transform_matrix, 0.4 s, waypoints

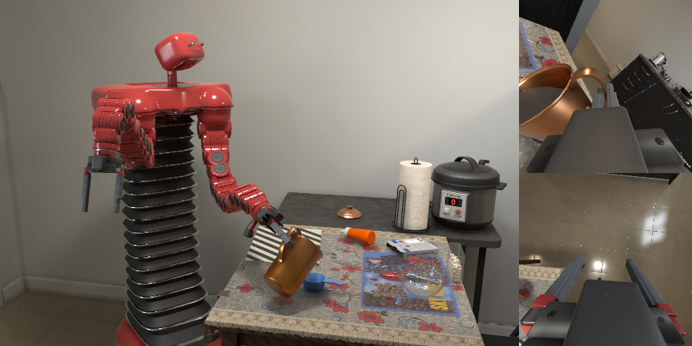R 710 -495 347, 31 -25 -92, -70 -72 -4, 80. L 885 1 203, 96 -9 -27, 13 -72 68, 4. Camera 2069 -869 779, -81 53 -24, 54 84 0
right matrix: 0.646 -0.697 0.312 0.710 -0.650 -0.716 -0.254 -0.495 0.400 -0.039 -0.915 0.347; gripper: 0.080
left matrix: 0.254 0.127 0.959 0.885 0.686 -0.723 -0.086 0.001 0.682 0.680 -0.271 0.203; gripper: 0.004

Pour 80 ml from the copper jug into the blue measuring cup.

right matrix: 0.645 -0.697 0.313 0.709 -0.650 -0.716 -0.255 -0.495 0.402 -0.038 -0.915 0.347
left matrix: 0.241 0.114 0.964 0.882 0.737 -0.668 -0.105 0.009 0.632 0.735 -0.245 0.206; gripper: 0.000
